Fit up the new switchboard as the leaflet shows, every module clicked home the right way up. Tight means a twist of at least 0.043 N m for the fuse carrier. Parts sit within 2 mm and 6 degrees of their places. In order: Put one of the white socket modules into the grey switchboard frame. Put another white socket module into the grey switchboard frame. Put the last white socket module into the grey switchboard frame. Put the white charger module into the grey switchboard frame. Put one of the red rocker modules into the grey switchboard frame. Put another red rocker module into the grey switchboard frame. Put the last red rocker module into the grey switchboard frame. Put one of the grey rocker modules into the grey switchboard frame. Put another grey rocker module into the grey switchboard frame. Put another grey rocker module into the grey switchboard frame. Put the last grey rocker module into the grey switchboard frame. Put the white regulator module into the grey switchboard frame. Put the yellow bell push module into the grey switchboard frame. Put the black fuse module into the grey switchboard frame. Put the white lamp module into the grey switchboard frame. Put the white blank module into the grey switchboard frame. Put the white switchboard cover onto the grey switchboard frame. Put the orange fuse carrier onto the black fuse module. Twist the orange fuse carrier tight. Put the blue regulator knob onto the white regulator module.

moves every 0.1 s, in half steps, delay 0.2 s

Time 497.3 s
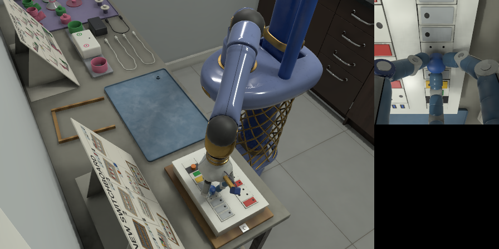C547 R531711378500600500400500501020t500481646i516508646m485508646e552625454

R498502501
R500502500
hold
R502502499
hold
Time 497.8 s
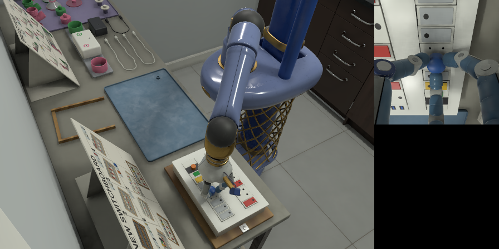C547 R531711378500600500400500501020t500481646i516508646m485508646e552625454

R501504502
R501504502
R500504500
R500504500
R500504500
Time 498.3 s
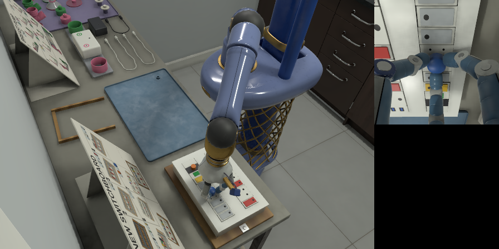C547 R531712378500600500400500501020t500481646i516509646m485508646e552625454

hold
R501502502t500508496i493494496
R501504502
hold
R500504500
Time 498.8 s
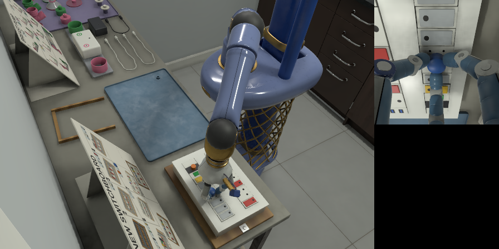C547 R531713378500600500400500501020t500482646i516509646m485508646e552625453

hold
R500500500
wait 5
Rt500505498i494496498m505497498
Rt500502499i498499499m502499499
Rt500499500i501500500m499500500
Rt500498500i501500500m499500500
Rt500500499
R500500500t500499500
R501496502t500497500i503502500m497502500
R501488502t500496500i504502499
R500482500t500498500
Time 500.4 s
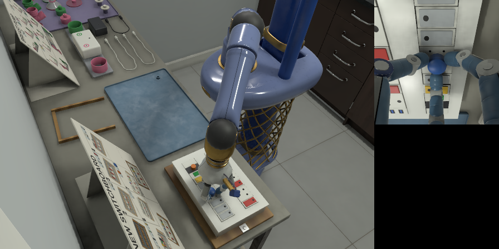C547 R531713378500600500400500501023t500480645i518510647m483509646e552626453

R500476500i502501500m497502500
R498474501t500499501
R498484501i500501501
hold
R500500500
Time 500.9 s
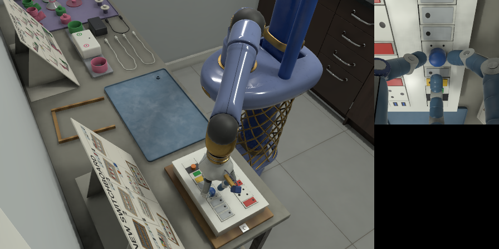C547 R531708378500600500400500501031t500477646i521512646m479512646e552623454

hold
R499498503t500503500i497498500m503499500
R495494509t500503499i496498499m504498499
R492492516t500506498i492496497m507496497
R486492528t500504500i496498500m503498500
R479494539t500501500i499499500m501499500
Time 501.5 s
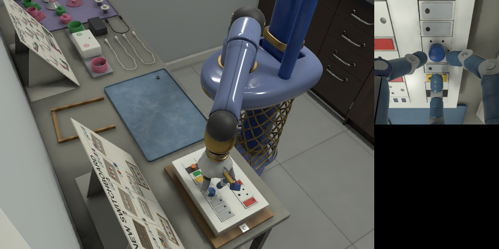C547 R530707379500600500400500501027t500478646i519511646m481511646e552622455

R474496548t500502500i496497499m504498499
R472498551t500502501i498498501m502499501
R472500551t500503501i498499501m502499501
R473502548t500503501i498499502m501499502
R478504540t500505500i496498500m503498500
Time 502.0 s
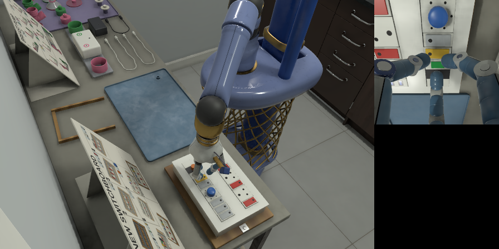C547 R524706391500600499400500501017t500483646i514508646m486508646e550613462

R483506531t500505500i495497500m504498500
R489508520t500505500i495497500m505497500
R495510509t500505500i495497500
R497506503t500505500i495497500m504497500
Rt500505500i495497500m505497500
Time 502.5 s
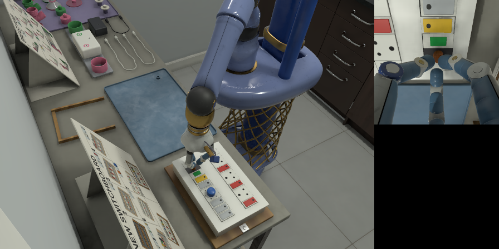C547 R519708400500600500400500501006t500489647i509505647m490506647e548608467

Rt500505500m505497500
Rt500502499i496498498m503499499
Rt500507496i491495494m508496495
R500502500t500509496i489493493m510494494
R497504499t500511495i487492492m512493493
R497504499
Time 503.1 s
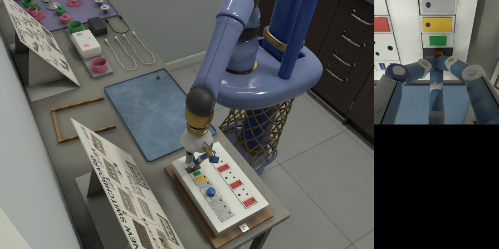C547 R519708400500600500400500501000t500493647i506504648m493504647e548608467

R498504501
R500506500
R500506500
R500504500
R501506502
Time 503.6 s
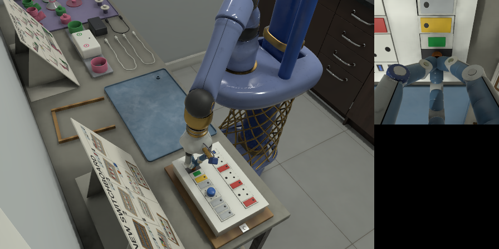C547 R518710400500600500400500501000t500494647i505504648m494504647e547609467

R501508502
R499510503
R498512501
R500514500t500509495m511494494
R500516500t500508496i490494495m509495495
R500500500i491494495
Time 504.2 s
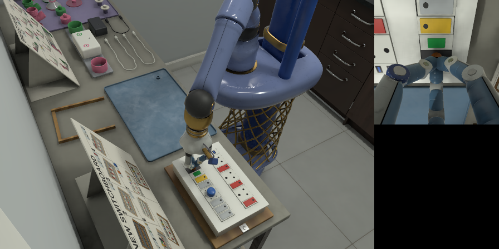C547 R518710400500600499400500501000t500493647i505503647m493503647e547609467

Ri490494494m510495494
Rt500510495i488493492m511494493
Rm512494493
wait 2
R498496501
R500490500i488493493
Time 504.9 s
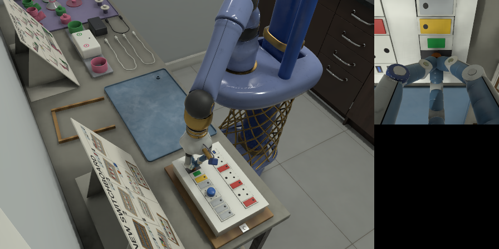C547 R518710400500600500400500501000t500494647i505504647m494504647e547609467

R503478501t500506496i492495494m507496495
R503468503t500502498i497498497m503498498
R505460502t500493499i506503499m495503499
R508452503t500498500i502500500m499500500
R513446505t500494500i506503500m495503500
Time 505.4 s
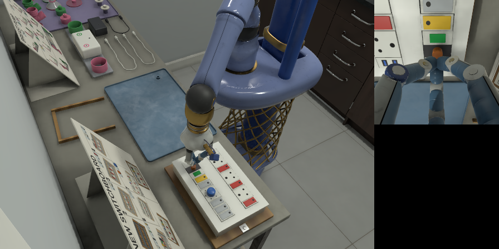C547 R519705400500600500400500501000t500493647i506504647m493504647e548607468

R516442508t500497500i503501500m497501500
R522444510t500492500i507504500m493504500
R524446511t500498500i502501500m498501500
R529448512t500494500i506503500m494504500
R532450510t500498500i502501500m498502500
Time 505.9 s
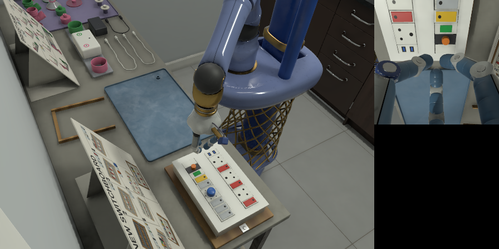C547 R523690402500600499400500501014t500485647i513507647m487507646e551601474

R531456511t500492500i507504500m493504500
R528462510t500498500i502502500m498501500
R523472508t500493500i506504500m494503500
R516480506t500490500i509505500m491505500
R508490503t500485500i514508500m486508500
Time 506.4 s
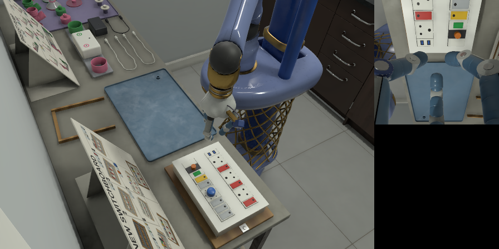C547 R532677405500600499400500501026t500478647i518510647m482510646e556596481

Rt500483500i516509500m484509500
R500500500t500482500i517510500m483510500
Rt500482500i517510500m483510500
Rt500482500i517510500m483510500
Rt500482500i516510500m484510500
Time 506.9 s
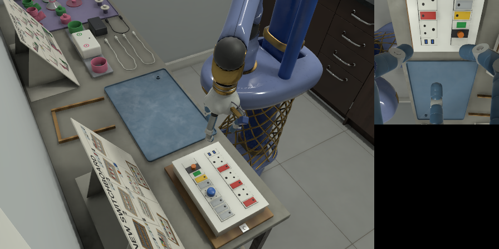C547 R533675406500600500400500501071t500456647i537522647m463521647e557595482

Rt500482500i516509500m484509500
Rt500483500i516509500m484509500
Rt500483500i516509500m484509500
Rt500490500i511507499
Rt500492499
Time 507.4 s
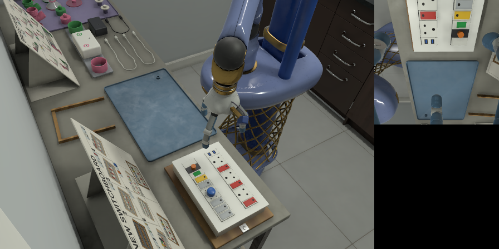C547 R533675406500600500400500501128t500428647i562536647m438536647e557595482

Rm498501500
Rt500498500i501500500
hold
hold
hold
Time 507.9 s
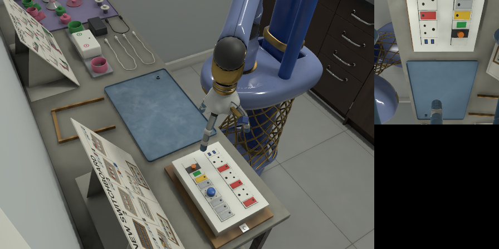C547 R533676406500600500400500501142t500417646i571541647m429541647e557595482

hold
hold
hold
hold
hold
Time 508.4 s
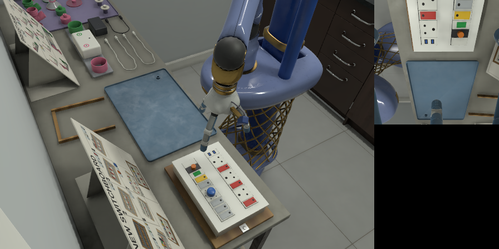C547 R533676406500600500400500501142t500418647i571541647m429541647e557595482

hold
hold
hold
hold
hold
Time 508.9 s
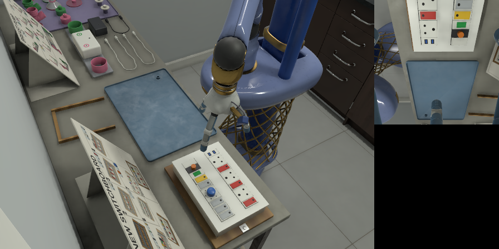C547 R533676406500600500400500501142t500418647i571541647m429541647e557595482

done
